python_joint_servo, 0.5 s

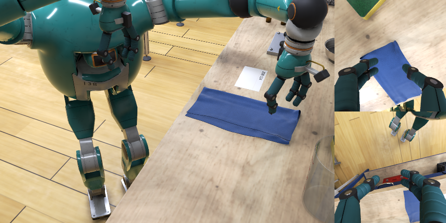R joints 145 43 -69 96 120 -103 -34, 399 17 1056, -1 0 -100, -55 83 0, 46, tips 0 -32 146, 12 31 147, -12 31 147. L joints 128 65 -77 49 -83 107 -64, 641 359 993, 0 0 -100, 22 -98 0, 53, tips 0 35 146, 12 -34 147, -12 -34 147. Torso joints 344. Camera 1165 -131 1505, -73 26 -63, 35 94 -1
right.servo_j([2.527, 0.757, -1.201, 1.668, 2.097, -1.793, -0.589])
right.gripper.move(0.046)
right.move_thumb(0.000, -0.032, 0.146)
right.move_index(0.012, 0.031, 0.147)
right.move_middle(-0.012, 0.031, 0.147)
left.servo_j([2.243, 1.135, -1.349, 0.857, -1.447, 1.860, -1.111])
left.gripper.move(0.053)
left.move_thumb(0.000, 0.035, 0.146)
left.move_index(0.012, -0.034, 0.147)
left.move_middle(-0.012, -0.034, 0.147)
torso.move(0.344)

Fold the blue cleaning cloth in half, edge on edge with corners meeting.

finish()
